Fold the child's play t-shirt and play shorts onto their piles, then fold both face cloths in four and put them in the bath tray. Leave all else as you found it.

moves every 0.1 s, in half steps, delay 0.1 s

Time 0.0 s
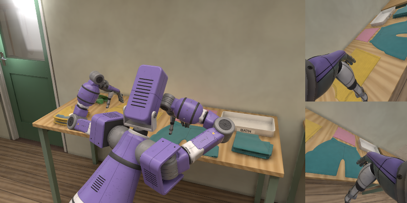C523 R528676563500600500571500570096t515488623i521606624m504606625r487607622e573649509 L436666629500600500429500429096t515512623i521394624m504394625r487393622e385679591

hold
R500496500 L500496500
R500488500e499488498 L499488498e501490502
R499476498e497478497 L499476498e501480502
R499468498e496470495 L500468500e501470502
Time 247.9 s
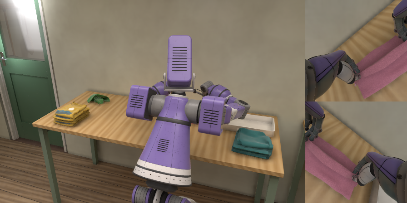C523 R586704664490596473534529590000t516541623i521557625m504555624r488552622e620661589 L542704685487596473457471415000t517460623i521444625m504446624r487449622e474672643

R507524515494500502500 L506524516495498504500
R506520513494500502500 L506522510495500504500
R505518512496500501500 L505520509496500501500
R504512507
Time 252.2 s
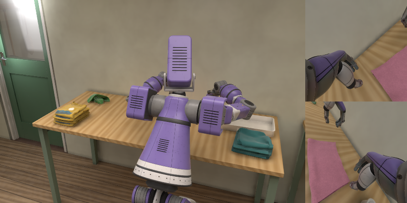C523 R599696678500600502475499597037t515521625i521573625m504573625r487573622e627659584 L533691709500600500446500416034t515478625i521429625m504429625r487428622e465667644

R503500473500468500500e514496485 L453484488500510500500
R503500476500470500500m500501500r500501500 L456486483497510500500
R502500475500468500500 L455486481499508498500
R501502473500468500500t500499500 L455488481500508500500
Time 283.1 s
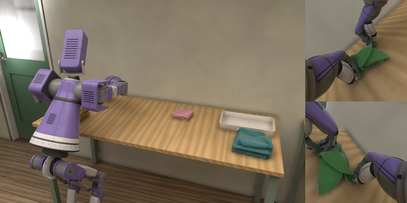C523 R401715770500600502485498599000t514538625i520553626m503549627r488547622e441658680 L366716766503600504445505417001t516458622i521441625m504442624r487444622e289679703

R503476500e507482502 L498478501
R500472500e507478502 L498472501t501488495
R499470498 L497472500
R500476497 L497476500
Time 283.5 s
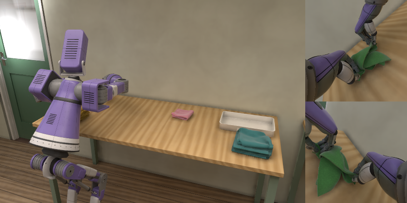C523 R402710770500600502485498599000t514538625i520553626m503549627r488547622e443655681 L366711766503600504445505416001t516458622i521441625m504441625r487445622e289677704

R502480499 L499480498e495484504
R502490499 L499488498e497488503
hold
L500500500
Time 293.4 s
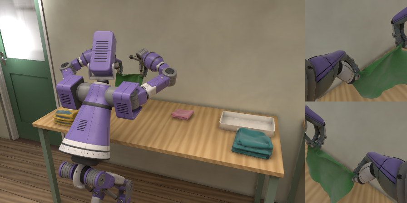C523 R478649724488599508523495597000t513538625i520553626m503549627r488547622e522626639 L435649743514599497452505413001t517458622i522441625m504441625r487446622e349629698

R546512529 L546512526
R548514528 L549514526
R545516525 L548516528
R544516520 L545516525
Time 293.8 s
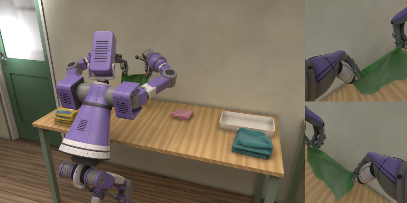C523 R488651731488599508523495597000t513538625i520553626m503550627r488547622e522629639 L445651749515599498452505412001t517458622i522441625m504441625r487446622e360630701

R541516517 L540514519
R536516514 L535514512e534496503
R526514506 L526514509
R513512494 L513510497
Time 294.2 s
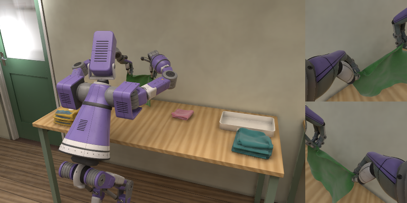C523 R497655735488599508523495597000t513538625i520553626m503550627r488547622e522631639 L454655753515599497452505412001t517458622i522441625m504441625r487446622e369630703

R500510482e516500481 L500510482
R492508472 L491510474
R490508469502500499500 L488510468502500499500
R490512469 L490512467
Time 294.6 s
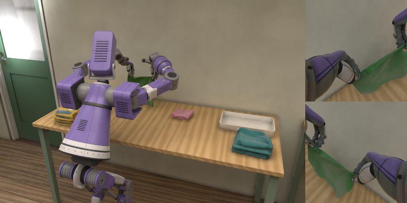C523 R498657731488599509524494597000t513538625i520553626m503550627r488547622e525632636 L455657750515599498452506412001t517458622i522441625m504441625r487446622e368631703

R490514467 L488516465
R488516465501500502500 L487516464500500500500
R486520462 L486518462502500499500
R483522459502500499500 L484522461
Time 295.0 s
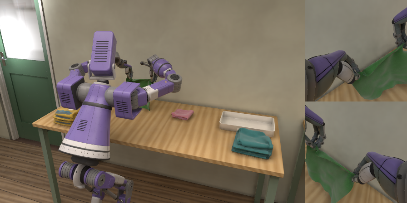C523 R495660724488599510524493597000t513538625i520553626m503550627r488547622e530634631 L452660743516599499453507412001t517458622i522441625m504441625r487446622e362633702

R480522459502500499500 L482524460502500499500
R480524459e515508471 L480524459e469504495
R483526459503500500500e515504471 L482526458503500500500
R482528458 L482526458
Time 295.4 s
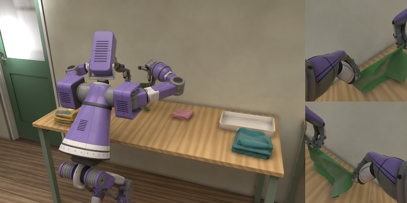C523 R491665715489599512524491597000t513538625i520553626m503550627r488547622e533637625 L449666734517599501453509412001t517458622i522441625m504441625r487446622e355635701

R482530458503500500500 L480530459502500499500
R483534459 L480532459
R483536459502500499500 L480536459502500499500
R483536459502500499500 L483536462
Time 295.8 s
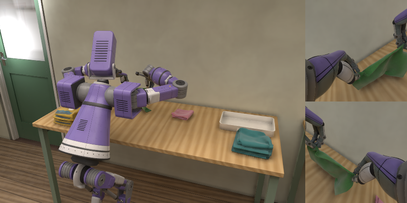C523 R488672706489598514524488596000t513538625i520553626m503550627r488547622e537640618 L444672724518598503453511412001t517458622i522441625m504441625r487446622e349638699

R484536461 L483536462502502499500
R484536463501498502500 L484536463
R486536465503498500500 L484538466502500499500
R487538466 L486540465e483514493
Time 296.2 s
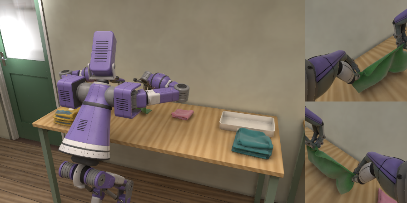C523 R484680697489598516523487596000t513538625i520553626m503550627r488547622e538644613 L441680716519598504453513413001t517458622i522441625m504441625r487446622e344643697

R487536469 L485538468
R486534472 L485534471
R488532474e499506493 L488534471
R488530476e501510492 L491532474
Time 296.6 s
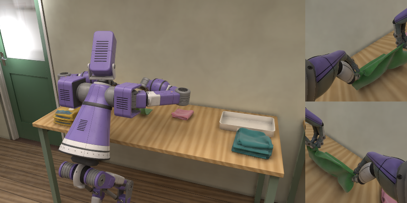C523 R481688690490598517523486596000t513538625i520553626m503550627r488547622e539648610 L437688708520598505453514413001t517458622i522441625m504441625r487446622e341646695

R489530478e501516492 L490530477
R489530478e499518493 L491528481
R490526479e497512497 L493526482
R491524484 L493524485
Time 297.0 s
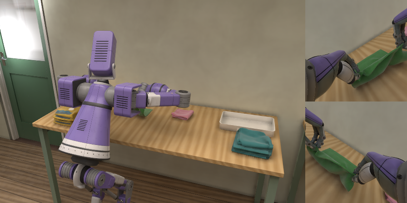C523 R478695685490598517523486596000t513538625i520553626m503550627r488547622e540651608 L435695703519598505453514413001t517458622i522441625m504441625r487446622e339650694

R493522485 L494520487
R495512491 L498512491
hold
L500500500
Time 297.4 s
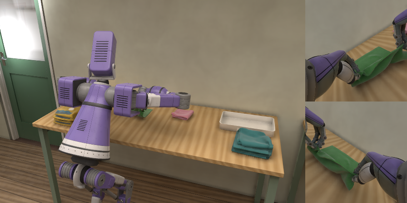C523 R477699682490598517523486596000t513538625i520553626m503550627r488547622e540653607 L434699701519598505453514413001t517458622i522441625m504441625r487446622e339652694

hold
R500500500
hold
L498500501
hold
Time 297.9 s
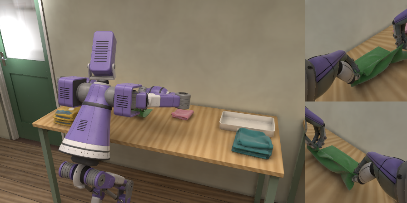C523 R477699682490598517523486596000t513538625i520553626m503550627r488547622e539653607 L434699700519598505453514413001t517458622i522441625m504441625r487446622e339652694

hold
hold
hold
R502494509497502500500 L502496509500500503500
R504488517494502500500 L504490517495500504500
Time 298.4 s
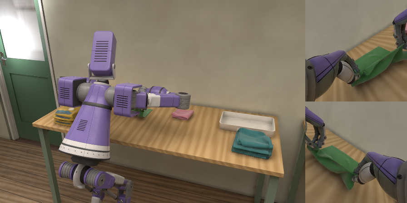C523 R477699682490598517523486596000t513538625i520553626m503550627r488547622e539653607 L434699701519598505453514413001t517458622i522441625m504441625r487446622e339652693

R505486522493500501500 L504488523494500505500
R505486524493500501500 L504488526494500505500
R508484528493502501500 L505486527493500504500
R508486530491502502500 L505488527491500505500e508480506
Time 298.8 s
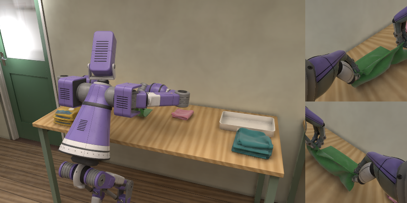C523 R478696686489599512524491597000t513538625i520553626m503550627r488547622e539651611 L435697705516599501452509412001t517458622i522441625m504441625r487446622e340650695

R509488532489502502500 L506492529491500508500
R509492532489502502500 L506496529491500508500
R509496535489500502500 L508498530490500506500
R510502536487500500500 L510502533491498508500
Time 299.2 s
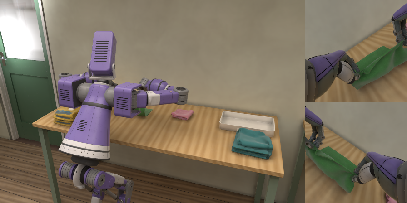C523 R480694693488599504526499597000t513538625i520553626m503550627r488547622e537649617 L436695711511599494452500412001t516458622i522441625m504441625r487446622e343647696

R513504539487502500500e485488534 L510504536491498508500
R512506542486502502500 L509506535489498509500
R512510542486500502500 L507510533489498509500
R513514539484500500500 L509512532489500509500
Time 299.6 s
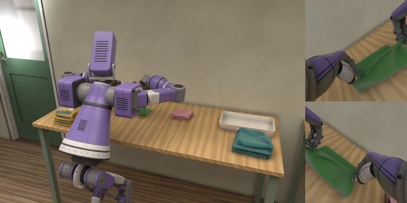C523 R482694701487599493526510596000t514538625i520553626m503550627r488547622e534647624 L438696718505599486454490412001t516458622i522442625m504441625r487446622e348646698

R511514538487502500500 L509514529490500506500
R510514533489502502500 L509514526490500506500
R511518528489500502500 L509516526491500508500
R511520525490500501500 L509518526492500507500
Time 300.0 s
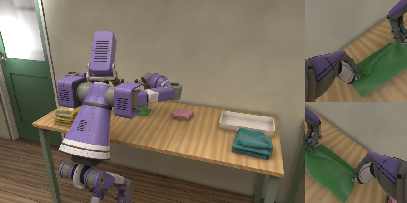C523 R485697709486597483526521594000t514538625i520553626m503550627r488547622e529648632 L439699725499597477455479413002t516458623i522442625m504442625r487446622e354646700

R511524525490502501500 L508524525492500507500m500505498e526500506
R508524522490502501500 L508524522492500507500
R507524518490502501500 L509522519494500505500r500501500
R507524518493500501500 L506522516494500505500t501486494m500505498
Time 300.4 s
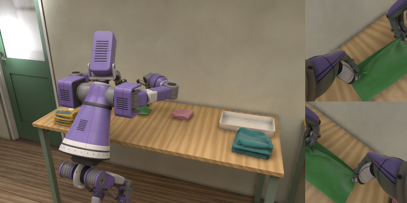C523 R487702714485595474527529592000t514538625i520553626m503550627r488547622e525649637 L441703730494595471456471415001t516458623i522442625m504442625r487446622e360647702

R506522516496500501500 L505520512495500504500
R505518512496500501500 L503518510497500503500
R502512506 L502512506
L501504502498500501500
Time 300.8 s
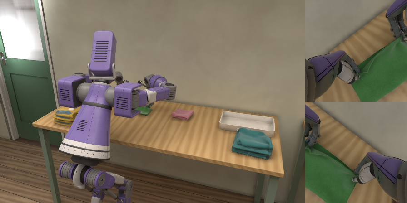C523 R488707717484594470527534590000t514538625i520553626m503550627r488547622e521651641 L442708733491594467457467416001t516459623i522442625m504442625r487447622e365649703

hold
hold
R501510502503502497500 L501508502503500497500
R501518502507500496500 L501516502507500496500
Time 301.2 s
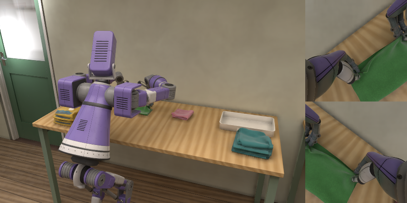C523 R488708717484594470527534590000t514538625i520553626m503550627r488547622e521651641 L442708733490594466457466417001t516459623i522442625m504442625r487447622e365649703

R500518500512500495500t503518493i500490496m502496496r500504500 L498516501512500495500t500491497i499507498m500503499r500498500
R502512499516500494500t502511497i501495498m501499498e514502483 L498510501515500493500t499501500i499501500m500499500r500494500
R503508500519500494500t501499499i501507500m501508499r500511501e517500480 L500508503519500491500t499513501i499492500m500492500r500488500
R503504503520500493500t501502499i500500499m500502499r500505500 L502506506522500492500t499509501i500497500m500497500r500494500
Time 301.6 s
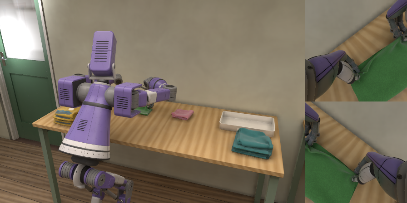C523 R488711718487597478528525593000t514538625i521553626m504551626r488549622e523653639 L443711733494596474456474414002t516459623i521442625m504442625r487445622e362651702

R504504507521500490500t501496499i500505498m501507498r500508500 L501504510520500493500t499513501i500492500m500493500r500492500
R503504510521500490500t501489499i500510498m500510499r500509499 L503500513520502493500t500511501i500491500m500492500r500491500
R510504515518500490500t501481499i500518498m500515500r500511499 L504502523522502495500i500492500
R514502522514498488500t500486500i500514500m500512501r500510500 L507502533520500499500
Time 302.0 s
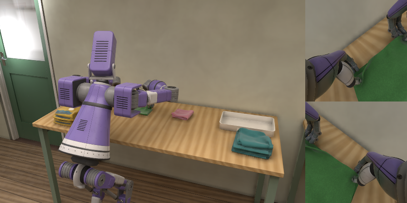C523 R489712720494600493529508595009t515535624i521559625m504559624r488559622e525654635 L443712736500600490454491412024t515473624i521434625m504434625r487434622e359652701

R515500529508500491500t500493501i500506501r500509500 L511500541e517496504
R517498532 L512496542503500500500e524490506
R518490530502500499500 L510490539
R515482527 L507482536
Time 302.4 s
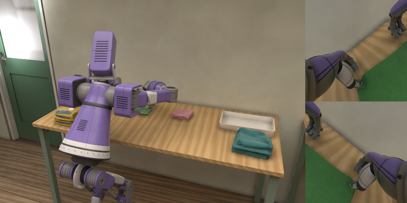C523 R493712726500600499529501596034t515522624i521572625m504571625r488571621e524655637 L445712745500600499454499411034t515478625i521429625m504429625r487428622e362652702

R515472524 L505472530
R511468519 L504468523
R505478512 L502478511
hold
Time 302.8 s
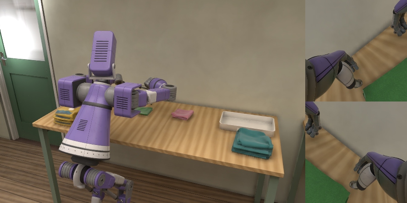C523 R496707731500600500529500596034t515522625i521571625m504571625r487572621e522652640 L447707752500600499454499411034t515478625i521429625m504429625r487428622e365650703

hold
R502500499
R502498499500498500500 L500498500
R499494496500492500500 L496494501500502500500
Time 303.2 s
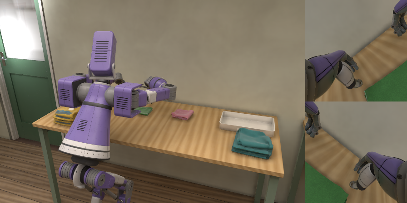C523 R496706732500600500529500596034t515522625i521571625m504571625r487572621e522652640 L447706752500600499454500411034t515478625i521429625m504429625r487428622e365650703

R496490493500488500500m500501500 L489488502500504500500
R497486490500484500500e511486491 L483482502500504500500
R497484490500480500500t500499500i500501500r500501500 L482480500500506500500
R498486489500478500500 L482480500500506500500
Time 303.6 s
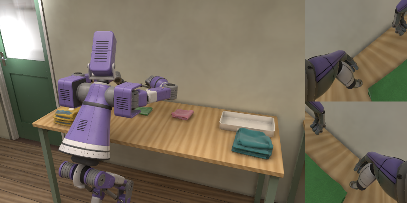C523 R496703730500600500519500598034t515522625i521571625m504572625r487572621e524650638 L444703752500600500451500413034t515478625i521429625m504429625r487428622e363648702

R497486487501476502500m500501500 L477480501500506500500
R497484487501474502500 L474478501500506500500
R495482485500472500500r500501500 L473476499500508500500
R497484484500470500500 L470478499500508500500
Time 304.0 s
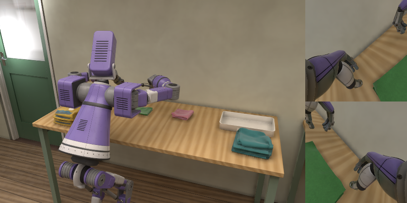C523 R495700727500600501499499600036t515521625i521572625m504573626r487573621e527649634 L439698752500600500447500415034t515478625i521429625m504429625r487428622e357646701

R496488483501470502500t500499500i500501500 L467478499500508500500
R494490481501468502500 L466480497500508500500
R494492484500468500500 L468482496500508500500e471486491
R494496481500466500500 L465482496500510500500
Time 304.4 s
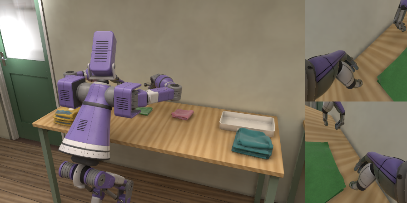C523 R494697724500600502476498597037t515521625i521573625m504573626r487574621e529649631 L432693752500600500442500419034t515478625i521429625m504429625r487428622e350645699

R493498480500466500500t500499500m500501500 L462482496500510500500
R492500478501464502500e506502489 L462482493498508501500
R492500478501466502500 L464480492498508501500
R492500478500468500500 L464482492500508500500
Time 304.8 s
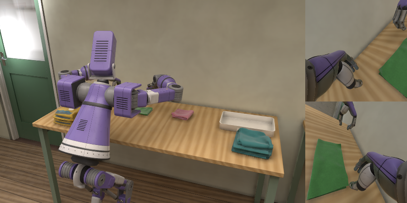C523 R492697719499600503451497587038t515520625i521573625m504574626r487574621e531649628 L424689750500600500436500423034t515478625i521429625m504429625r487428622e343642696

R490502479500466500500i500501500r500501500 L461482491500508500500
R489504481500466500500 L461484491499508498500
R489504481500468500500 L464488492499508498500
R490504479500470500500 L465490490498508501500
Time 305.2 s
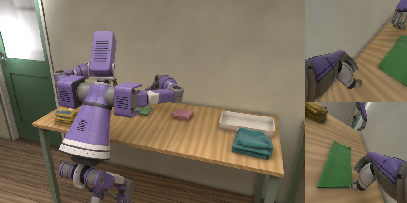C523 R490697714499600503431497572039t515520625i521574625m504574626r487574621e531651627 L415685748501600500432501427034t515478625i521429625m504429625r487428622e335641692

R491506481500472500500 L467490489498506501500
R493508482500474500500 L467490489500506500500
R491508484500476500500m500501500 L468492488500506500500
R493508485500478500500 L471494491500506500500
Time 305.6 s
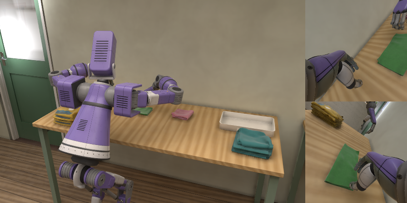C523 R488699710498600503417497556039t515520625i521574625m504574626r487575621e531653627 L408683746500600500428500431034t515478625i521429625m504429625r487428622e329641688

R494508487500480500500e498500504 L472496492
R495508488500482500500 L478496493498504501500
R497506490500484500500 L482496492498504501500
R498504494 L489498496
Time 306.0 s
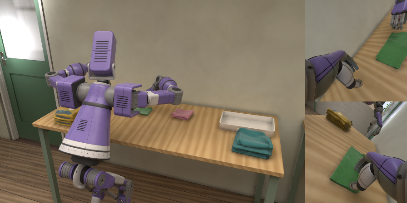C523 R487700707498600503410497542039t515520625i521574625m504575626r487575621e531654628 L402682744500600500425500433034t515478625i521429625m504429625r487428622e325641685

R499502498500498500500
hold
hold
hold
R498508501
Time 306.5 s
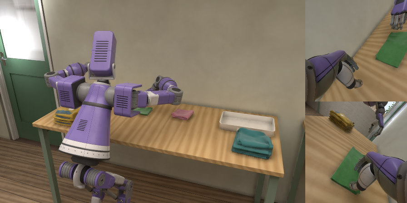C523 R486701707497600503409496540039t515520625i521574625m504575626r487575621e530655628 L401682744500600500425500434034t515478625i521429625m504429625r487428622e324641684

R496514501
R494520502
R493524504
R493526504
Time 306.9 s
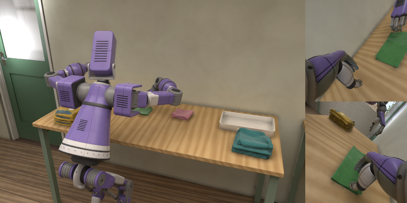C523 R485704707497600503409496540039t515520625i521574625m504575626r487575621e530656628 L401682744500600500425500433034t515478625i521429625m504429625r487428622e324641684

R493528504
R496530501
R498530501
R498528501
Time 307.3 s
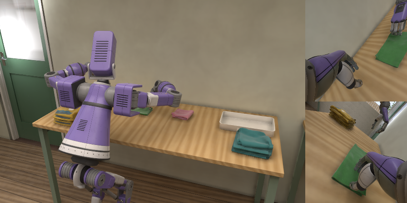C523 R484710708497600503409496540039t515520625i521574625m504575626r487575621e528659629 L401682744500600500425500434034t515478625i521429625m504429625r487428622e324641684

R497524500
R499522498
R500518500
Rt500499500
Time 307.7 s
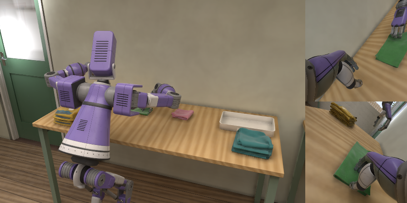C523 R484715708497600503409496540039t515520624i521574625m504575625r487575621e528662629 L401682744500600500425500434034t515478625i521429625m504429625r487428622e324641684

R502508499
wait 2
R498508501t500502500i500498501m500497500r500498500e500496503
R497508503t500505499i500498500m500498499r500495500
R497508503t501513498i500494499m500496499r500495500
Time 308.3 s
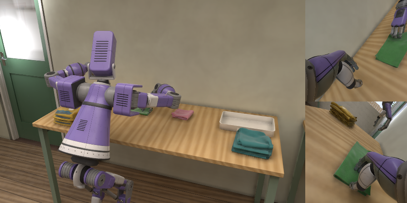C523 R484715708497600503409496540039t515519624i521573625m504574625r487574621e528662629 L401682744500600500425500434034t515478625i521429625m504429625r487428622e324641684

R496508501t501520496i499491498m500495499r500495500
R496506501t501518496i499491498m500495499
R496506501t501513496i500491498m500495499r500497500
R497506503t501508498i500492499m500495500r500496500
